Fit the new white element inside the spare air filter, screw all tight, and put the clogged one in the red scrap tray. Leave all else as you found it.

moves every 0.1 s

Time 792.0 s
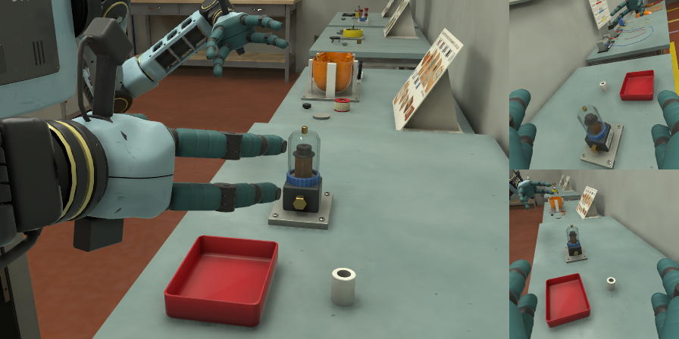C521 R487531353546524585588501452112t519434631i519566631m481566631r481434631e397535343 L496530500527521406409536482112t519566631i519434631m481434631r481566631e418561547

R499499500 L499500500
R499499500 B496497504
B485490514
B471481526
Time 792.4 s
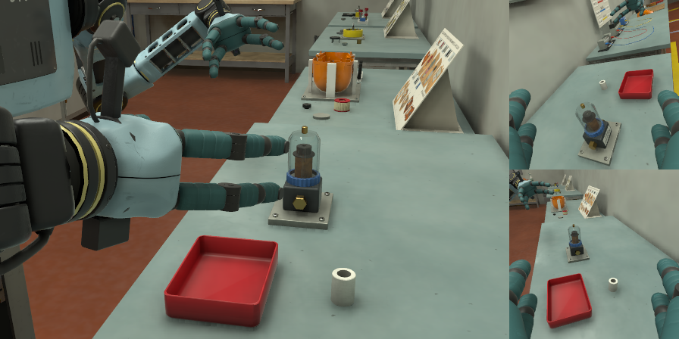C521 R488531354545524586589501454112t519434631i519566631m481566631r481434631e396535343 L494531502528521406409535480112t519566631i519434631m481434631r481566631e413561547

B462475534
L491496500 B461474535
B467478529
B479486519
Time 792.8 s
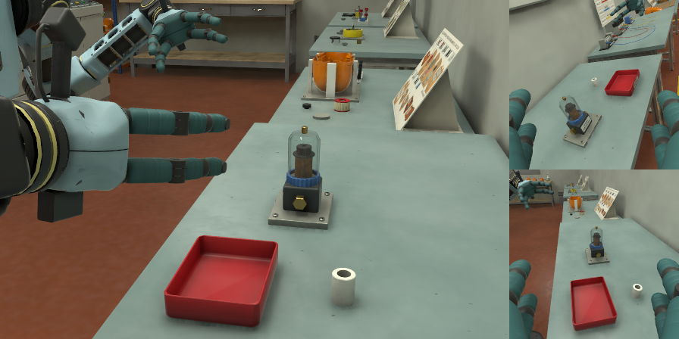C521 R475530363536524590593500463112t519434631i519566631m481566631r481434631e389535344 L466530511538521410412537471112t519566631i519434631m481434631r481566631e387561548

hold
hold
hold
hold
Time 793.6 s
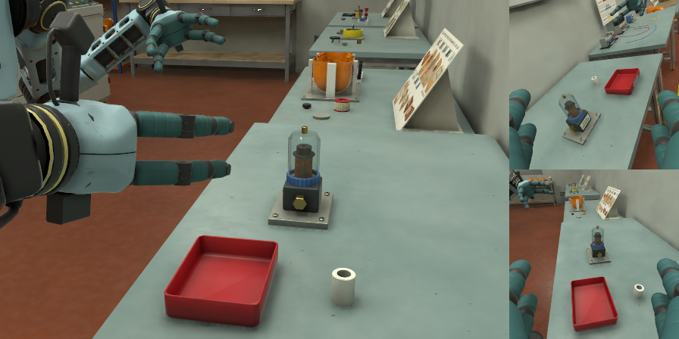C521 R476531364536524590593501463112t519434631i519566631m481566631r481434631e388535344 L467530511538521410411536471112t519566631i519434631m481434631r481566631e384561548

hold
hold
hold
hold
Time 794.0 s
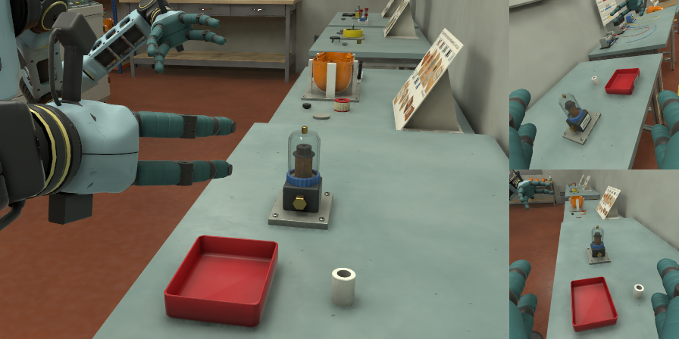C521 R476531364536524590593501463112t519434631i519566631m481566631r481434631e388535344 L467530512538521410411536471112t519566631i519434631m481434631r481566631e384561548

hold
L501500500500500499500
L506500499500499497500
L513501497501498495500
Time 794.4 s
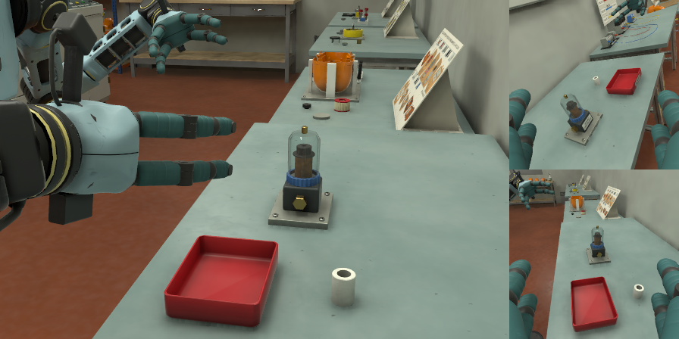C521 R476531364536524590593501463112t519434631i519566631m481566631r481434631e388535344 L469530511539520410412538470112t519566631i519434631m481434631r481566631e384561548

L523502494501497491500
L532504490502497488500
L541505487504495484500
L549506483507494480500e527505499
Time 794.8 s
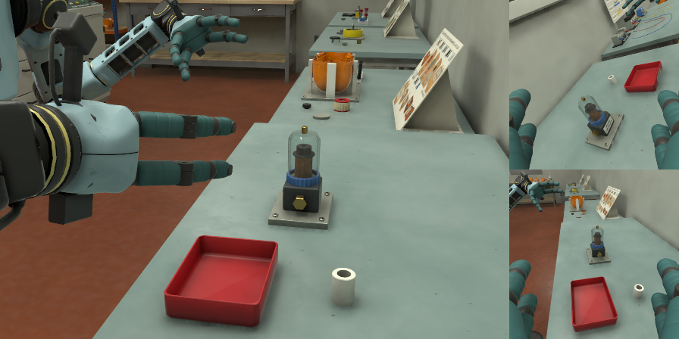C521 R477531364536524590593501463112t519434631i519566631m481566631r481434631e388535344 L481532508545517412420551468112t519566631i519434631m481434631r481566631e390563547

L555506478509493476500e531504499
L561506473513492472500e535504497
L565505467517491468500e539503495
L567503462522490463500e543501494
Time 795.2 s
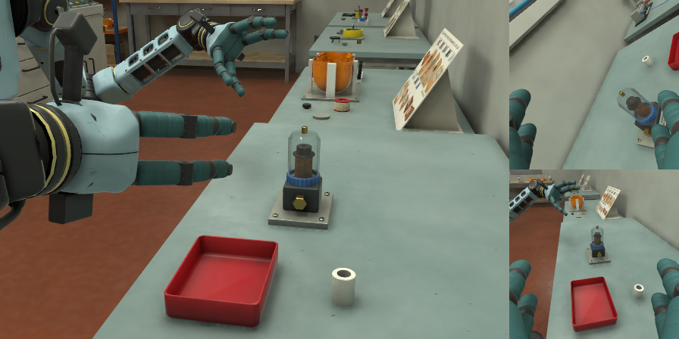C521 R477531364536524590593501463112t519434631i519566631m481566631r481434631e388535343 L503534498557512419445579473112t519566631i519434631m481434631r481566631e403564546

L566501456527490459500e544498494
L562498452532490454500e546495494
L556493447537490448500e547490494
L548488444542490442500e547486494
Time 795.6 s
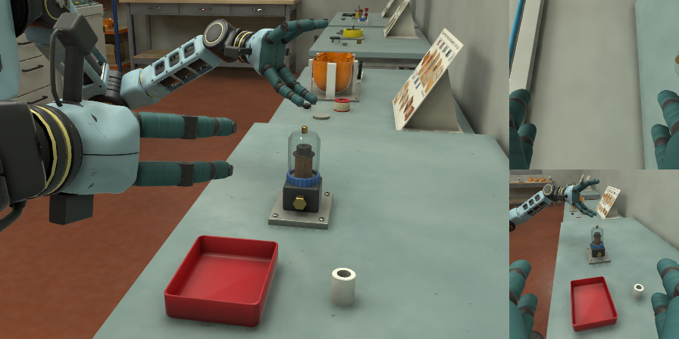C521 R477531364536524590593501463112t519434631i519566631m481566631r481434631e388535343 L526533481571505429498600506112t519566631i519434631m481434631r481566631e419562544

L538483441547491436500e546481495
L526480439551492430500e545477495
L512478438554494424500
L497476439557495414500
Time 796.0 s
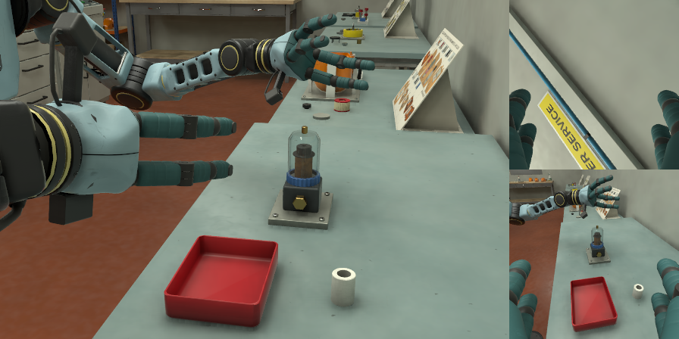C521 R477531364536524590593501463112t519434631i519566631m481566631r481434631e388535343 L535526460573484433565549559112t519566631i519434631m481434631r481566631e435555543

L484471444556495405500
L473467451550496401500e534473491
L466466458542499403500e530479485
L462474462536503410500e527484480
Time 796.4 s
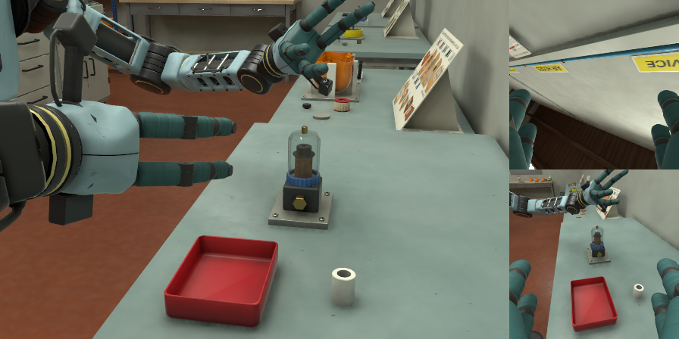C521 R477531364536524590593501463112t519434631i519566631m481566631r481434631e388535343 L528515444546460421556444561112t519566631i519434631m481434631r481566631e447546540

L462487465534506416500e525485477
L465503467534509423500e523486475
L470520470536512428500e523484473
L476537473539515431500e524480472
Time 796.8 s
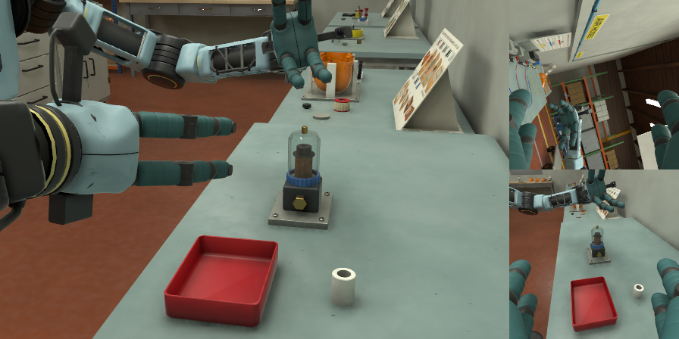C521 R477531364536524590593501463112t519434631i519566631m481566631r481434631e388535343 L514516431498478402471407521112t519566631i519434631m481434631r481566631e454542532

L481551480543520432500e525472473
L485560491547525432500e526465474
L491560507550531435500e524457477
L498553523550534441500e520454481
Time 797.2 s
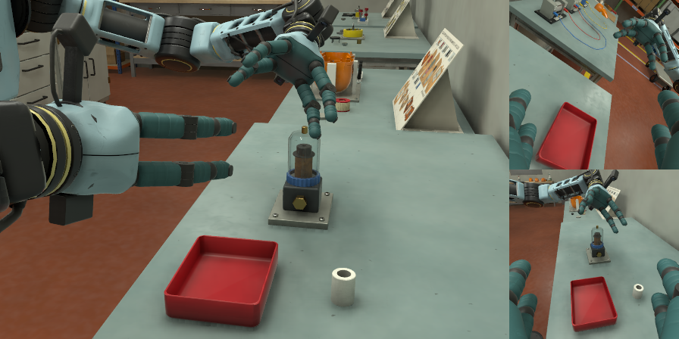C521 R477531364536524590593501463112t519434631i519566631m481566631r481434631e388535343 L509538428476544413412453500112t519566631i519434631m481434631r481566631e462531524

L507540539548534449500e516453485
L513527550544532458500e513455488
L518514556541529467500e508458491
L520504558538525474500e505462493
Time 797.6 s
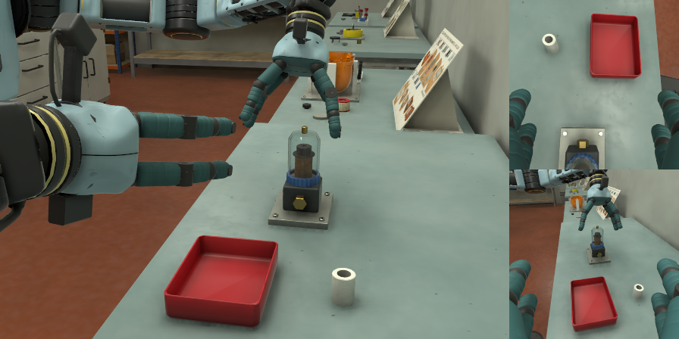C521 R476531364536524590593501463112t519434631i519566631m481566631r481434631e388535343 L513549443483586451402493520112t519566631i519434631m481434631r481566631e467516521

L520496556534520480500e504467493
Re502498501 L517490551529516485500e502472494
L513488543524512490500e500477496
L510489534519509493500
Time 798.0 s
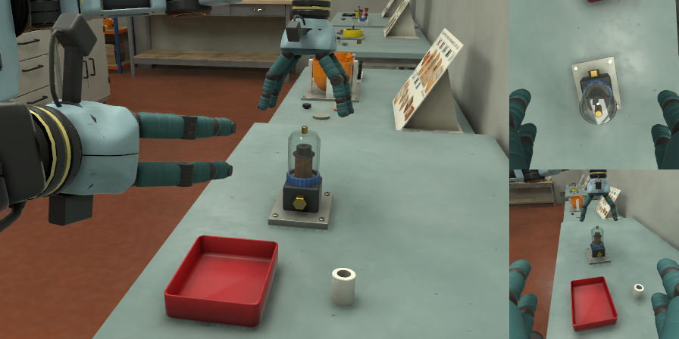C521 R476531364536524590593501463112t519434631i519566631m481566631r481434631e388535343 L521547464497599490409501541112t519566631i519434631m481434631r481566631e467506521

L507491523514506495500
L503495512
hold
L498499501501500500500
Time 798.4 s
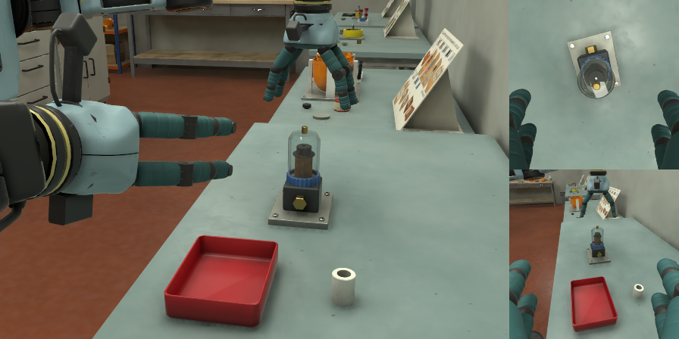C521 R477531364536524590593501463112t519434631i519566631m481566631r481434631e388535343 L522545469500600500411500545112t519566631i519434631m481434631r481566631e467503521

hold
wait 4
L498499501
hold
hold
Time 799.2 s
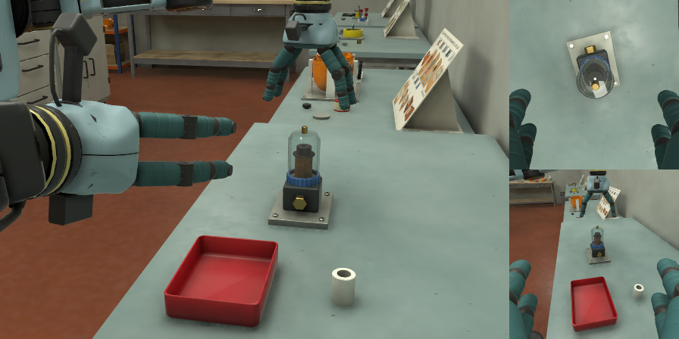C521 R477531364536524590593501463112t519434631i519566631m481566631r481434631e388535343 L522545469500600500411500545112t519566631i519434631m481434631r481566631e467503521

hold
L497507498t500489500i500511500m500511500r500489500
L495515496t500488500i500512500m500512500r500488500
L494528494t500489500i500511500m500511500r500489500
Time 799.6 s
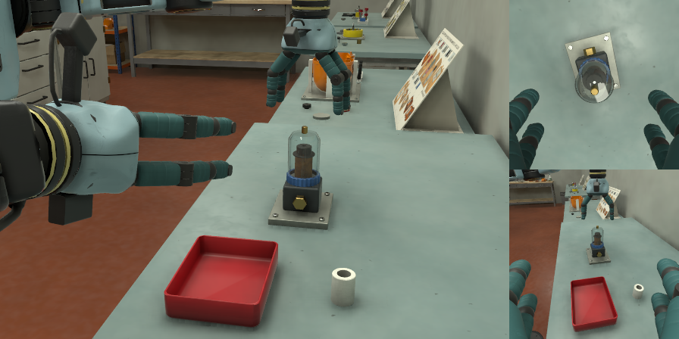C521 R476531364536524590593501463112t519434631i519566631m481566631r481434631e388535343 L521548468500600500411500545096t519556631i519443632m481443632r481557632e467504521

L494537494t500489499i500510499m500510499r500490499
L495544496t500489500i500511500m500511500r500489500
L497546498t500490500i500511500m500511500r500489500
L498541500t500493501i500512501m500512501r500488501
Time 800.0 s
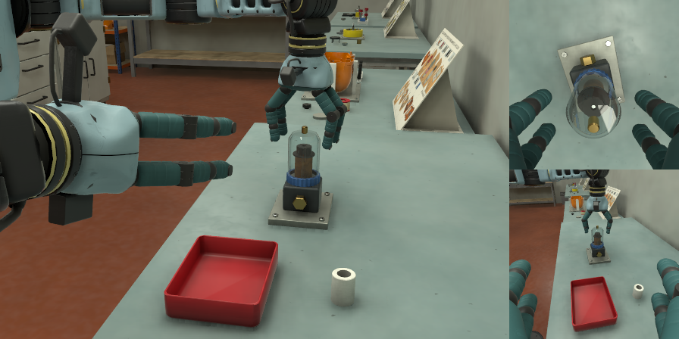C521 R477531364536524590593501463112t519434631i519566631m481566631r481434631e388535343 L520563466500600500411499545073t519544631i519455631m481455631r481545631e467510521

L499532501t500497500i500503500m500503500r500497500
L499518501t500491499i500512499m500512499r500487499
Lt500481497i500526495m500526495r500474495
Lt500502500i500499500m500498500r500502500
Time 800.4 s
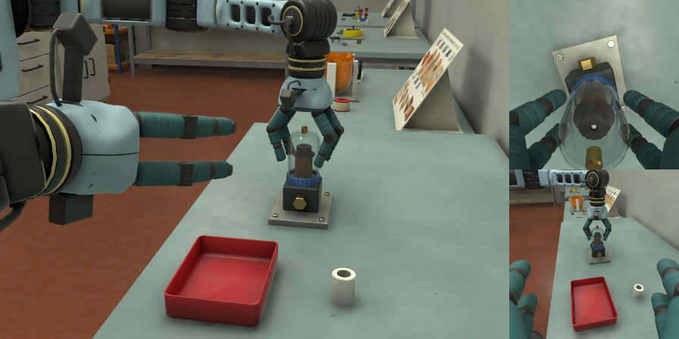C521 R477531364536524590593501463112t519434631i519566631m481566631r481434631e388535343 L520569466500600500411500545043t519530630i519472630m481472630r481528630e467513522

Li500491500m500491500r500509500
Li500484501m500484501r500516501
Li500492500m500492500r500508500
Lt500493500i500507500m500507500r500493500
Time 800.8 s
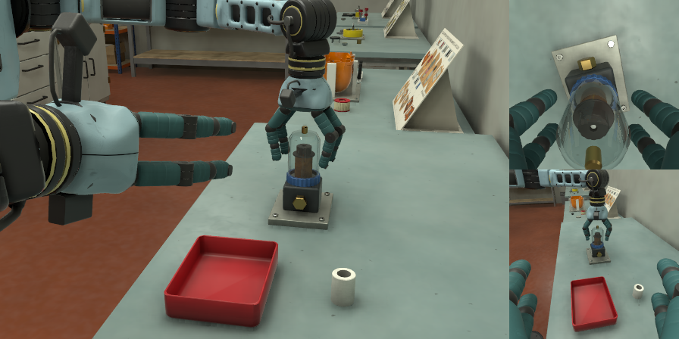C521 R476531364536524590593501463112t519434631i519566631m481566631r481434631e388535343 L520569466500600500411500545068t519542631i519458631m481458631r481542631e467513522

Lt500488500i500512500m500512500r500488500
L499500500500499499500t500488500i500512500m500512500r500488500
Lt500488500i500512500m500512500r500488500
Lt500495500i500505500m500505500r500495500
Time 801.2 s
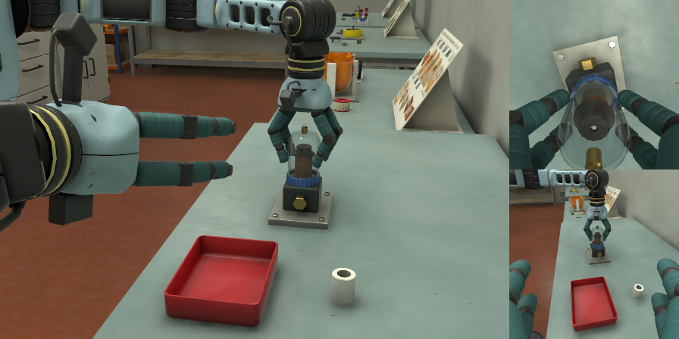C521 R477531364536524590593501463112t519434631i519566631m481566631r481434631e388535343 L520570466500600500410500544040t519527631i519472631m481472631r481528631e467513522

Lt500494498i500509498m500509498r500491498
L499499501500496500500t500488496i500518494m500518494r500482494
L499499501499477500500t500481493i500529489m500528489r500472489
L499498501499455500500m500528489r500473489
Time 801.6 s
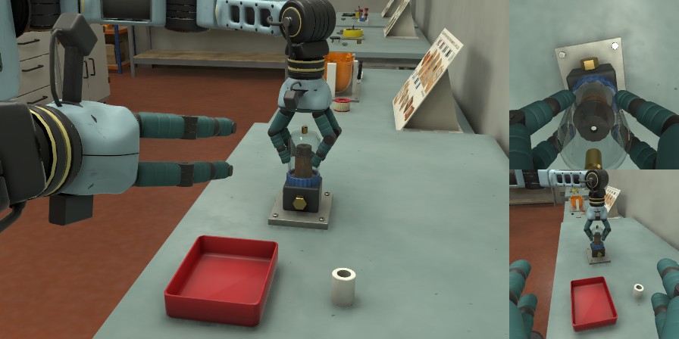C521 R477531364536524590593501463112t519434631i519566631m481566631r481434631e388535343 L520570466500600500405500531035t519526630i519475630m481474630r481525630e467513522

L499498501499438500500t500481494r500474490
L499498501500431500500t500482494
L499498501500429500500t500485495i500523492m500523492r500478492
L499498501500429500500t500483495i500526491m500525491r500475491
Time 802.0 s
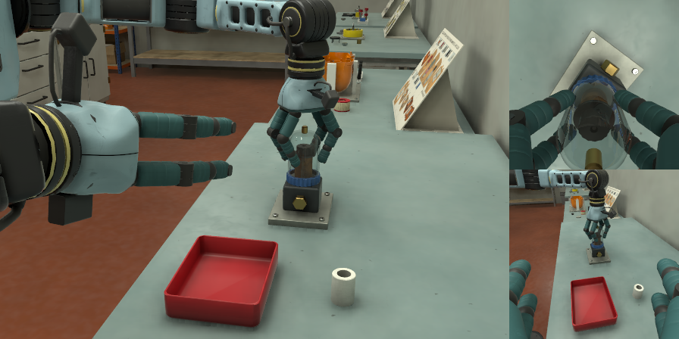C521 R476531364536524590593501463112t519434631i519566631m481566631r481434631e388535343 L520570466500600500412500452035t519525630i519474630m481475630r481525630e467514522

L499498501499430500500t499482494i500527490m500527490r500474490e500498499
L499498501499430500500
L499498501499430500500
L499498501500430500500
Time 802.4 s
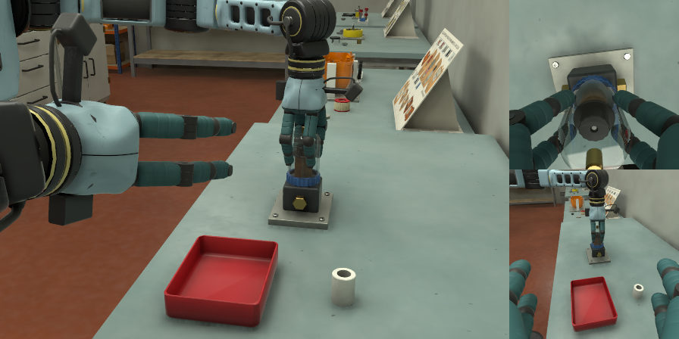C521 R477531364536524590593501463112t519434631i519566631m481566631r481434631e388535343 L520570466500600500477500403035t519525630i519475630m481475630r481525630e467513522

L499498501500430500500
L499498501500430500500
L499498501500429499500
L499498501500429499500
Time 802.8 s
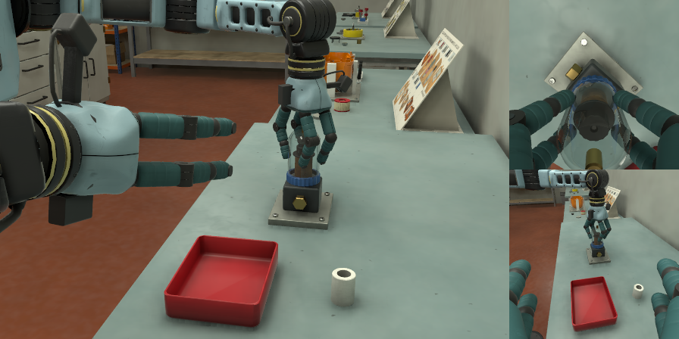C521 R477531364536524590593501463112t519434631i519566631m481566631r481434631e388535343 L520570466500600500558500418035t519525630i519475630m481475630r481525630e467514522

L499498501499430500500
L499498501499430500500
L499498501499430500500
L499498501500430500500
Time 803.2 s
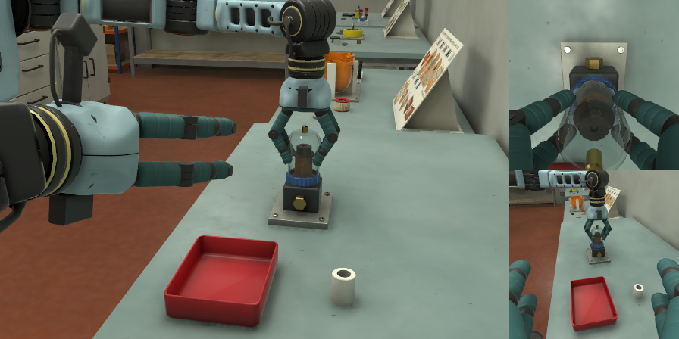C521 R477531364536524590593501463112t519434631i519566631m481566631r481434631e388535343 L520570466500600500598500479035t519525630i519475630m481475630r481525630e467515522

L498498501500430500500
L498498501500430500500e501499497
L498498501500430500500
L498498501500430500500
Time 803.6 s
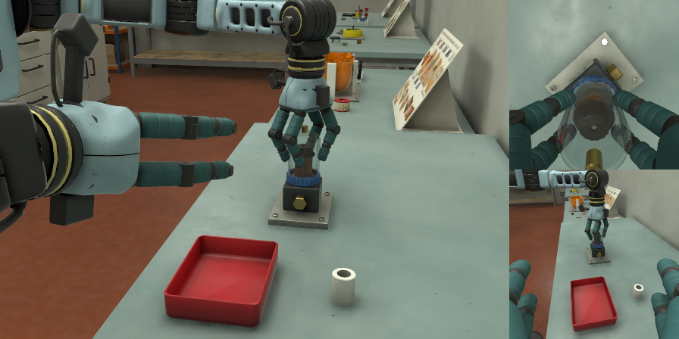C521 R477531364536524590593501463112t519434631i519566631m481566631r481434631e388535343 L521569466500600500574500567035t519525630i519475630m481475630r481525630e467515522

L498498501500430500500
L498498501500430500500
L498498501500430500500
L498498501500433500500
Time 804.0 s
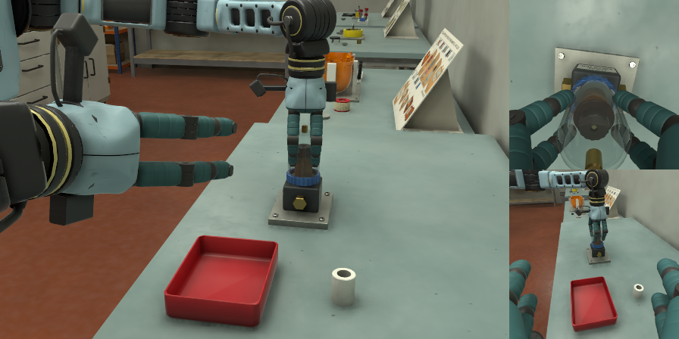C521 R477531364536524590593501463112t519434631i519566631m481566631r481434631e388535343 L521569466500600500499500600035t519525630i519475630m481475630r481525630e467516522

L498499501500453500500
L498499501500476500500
hold
hold
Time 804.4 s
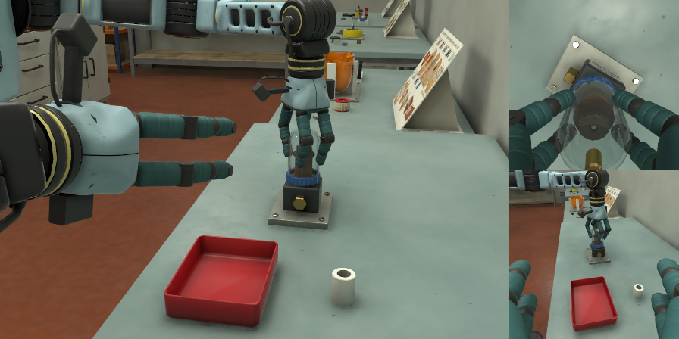C521 R477531364536524590593501463112t519434631i519566631m481566631r481434631e388535343 L520569466500600500468500595035t519525630i519475630m481475630r481525630e467516522

L498499501500500500500
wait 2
L498499501500501500500t500487496i500521493m500521493r500480493
Lt500495499i500507498m500507498r500493498
Lt500501500i500499500m500499500r500501500
L498499501500505500500t500503500i500497500m500497500r500503500
L498499500500525500500t500505500i500496500m500496500r500505500
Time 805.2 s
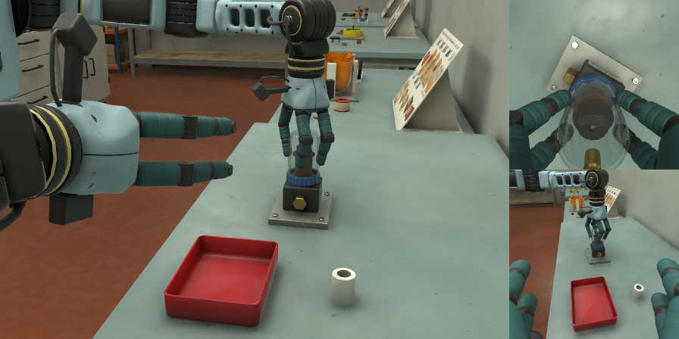C521 R477531364536524590593501463112t519434631i519566631m481566631r481434631e388535343 L520569466500600500472500596040t519527630i519471631m481472631r481527630e466516522

L499499500500547500500t500509500i500493500m500492500r500509500
L499499500500564500500i500493500m500492500r500509500
L499499501500570499500t500504501i500495501m500495501r500505501
L499499501500572499500
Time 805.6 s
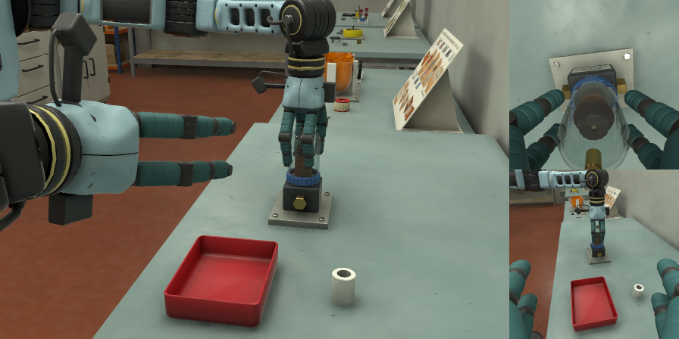C521 R476531364536524590593501463112t519434631i519566631m481566631r481434631e388535343 L520569466500600499543500590054t519535631i519465631m481464631r481535631e467516522

L499499501501572499500
L499499501501572500500
L499500500501573500500i500501500e500495498
L499500500500573500500
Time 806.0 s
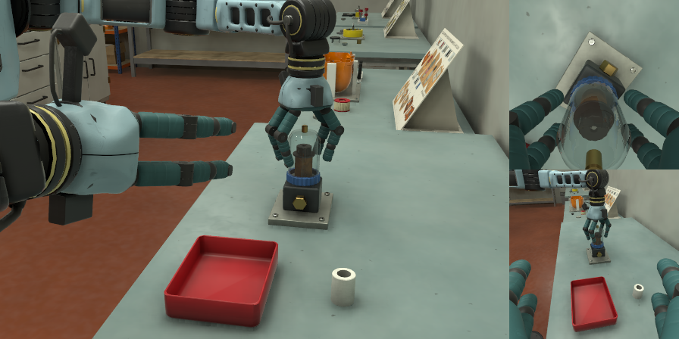C521 R477531364536524590593501463112t519434631i519566631m481566631r481434631e388535343 L520569466500600500597500524054t519535631i519464631m481464631r481535631e467515522

L499499500500573500500
L498499501500572500500
L498499501500572499500
L499499500500572499500
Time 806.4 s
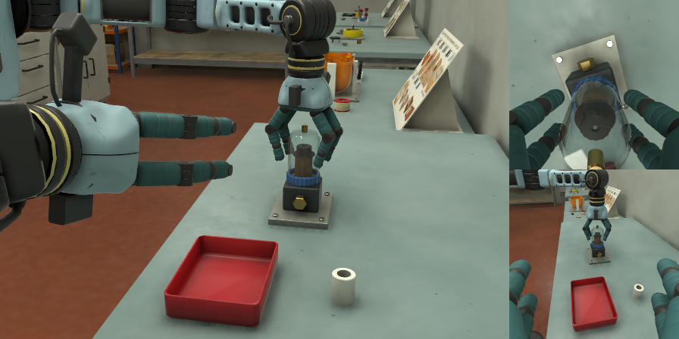C521 R477531364536524590593501463112t519434631i519566631m481566631r481434631e388535343 L520569466500600500581500441054t519535631i519465631m481464631r481535631e467514522

L499499500500572499500
L499499500500572500500
L499499501500572500500
L499499501500573500500
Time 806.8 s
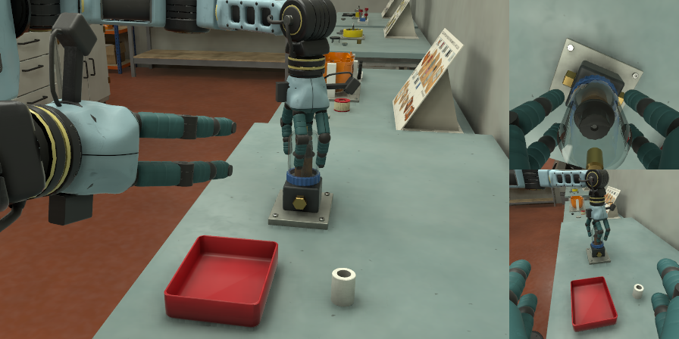C521 R477531364536524590593501463112t519434631i519566631m481566631r481434631e388535343 L520569466500600500507500400054t519535631i519465631m481464631r481535631e467514522

L499499501500573499500
L499500501500573499500
L499500501500572499500
L499500501501572500500
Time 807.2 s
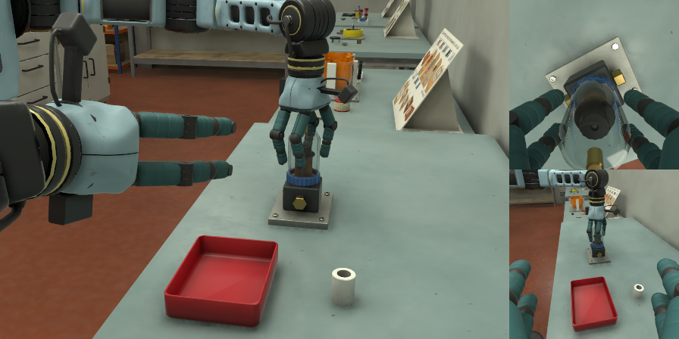C521 R476531364536524590593501463112t519434631i519566631m481566631r481434631e388535343 L520569466501600500428500431054t519535631i519465631m481464631r481535631e467514522

L499499500501568500500
L499499500500548500500
L498499500500525500500
hold
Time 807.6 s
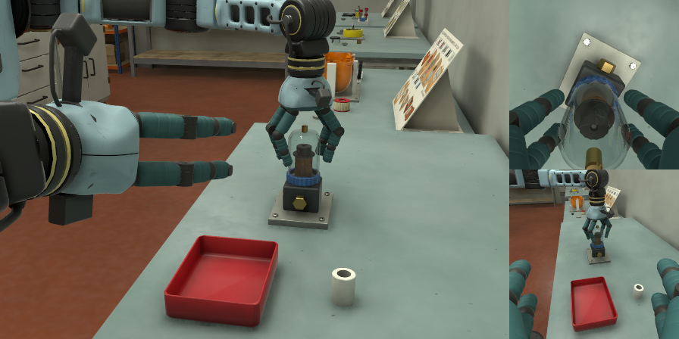C521 R477531364536524590593501463112t519434631i519566631m481566631r481434631e388535343 L520569466500600500403500477054t519535631i519465631m481464631r481535631e467514522

hold
hold
L499499501500499500500t500494500i500506500m500506500r500494500
Lt500488500i500512500m500512500r500488500
L500499501500499501500t500488500i500512500m500512500r500488500
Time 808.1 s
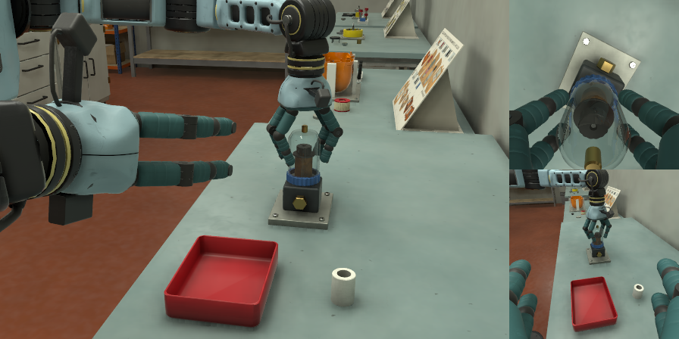C521 R477531364536524590593501463112t519434631i519566631m481566631r481434631e388535343 L520569466500600500403500477040t519527631i519471632m481471632r481528631e467513522

L499499501500495500500t500498499i500503499m500503499r500497499
L499500501500476500500t500495498i500508498m500507498r500493498
L499500501500453500500t500491497i500515496m500513496r500487496
L499499501500436500500i500513497m500512497r500488497e500498498
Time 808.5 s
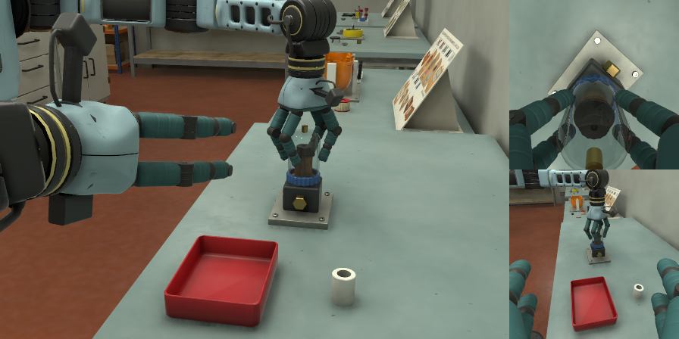C521 R476531364536524590593501463112t519434631i519566631m481566631r481434631e388535343 L520569466500600500416500445037t519526631i519474631m481474631r481526631e467514522

L499499501500430500500t500490498i500514496m500512497r500487497
L499499501500428500500t500489497i500515495m500513496r500485495
L499499501500428500500t499488497i500517495m500515496r500483495
L499499501500428500500
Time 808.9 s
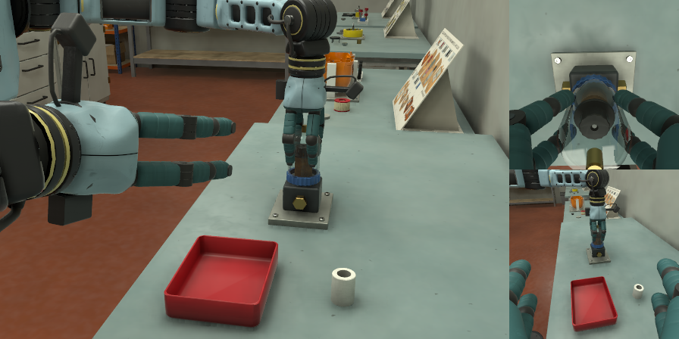C521 R476531364536524590593501463112t519434631i519566631m481566631r481434631e388535343 L520569466499600500487500401036t519526631i519474631m481475631r481526631e467513522

L499499501500428499500
L499499501500427500500
L499499501500427500500
L499499501500427500500
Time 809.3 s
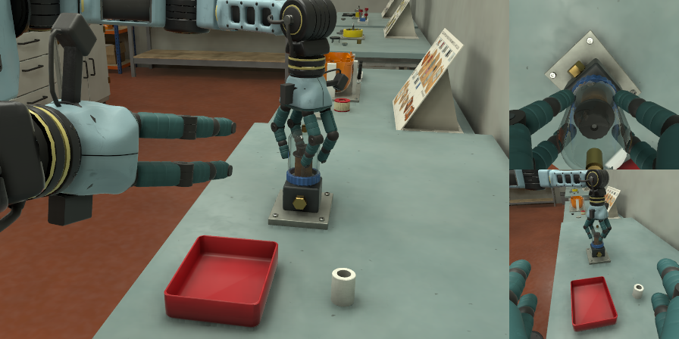C521 R476531364536524590593501463112t519434631i519566631m481566631r481434631e388535343 L520569466500600500559500419036t519526631i519474631m481475631r481526631e467514522

L499499501500428500500
L499499502500428500500
L499499502500428500500
L499499502500427500500
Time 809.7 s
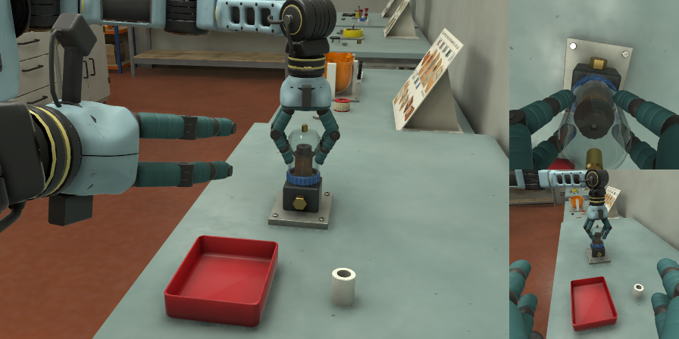C521 R477531364536524590593501463112t519434631i519566631m481566631r481434631e388535343 L520569466500600500600500504036t518526631i519474631m481475631r481526631e467515522

L499499502500427500500e501498497
L499499502500427500500
L499499502500428500500
L499499502500428500500
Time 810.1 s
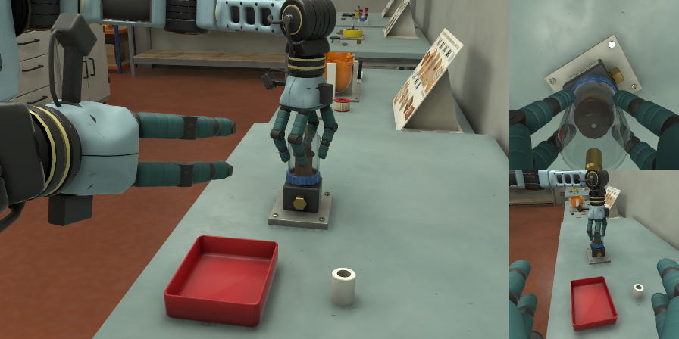C521 R477531364536524590593501463112t519434631i519566631m481566631r481434631e388535343 L521569466500600500561500579036t518526631i519474631m481474631r481525631e467514522

L499499501500428500500
L498499501500427500500
L498499501500431500500
L498499501500452500500
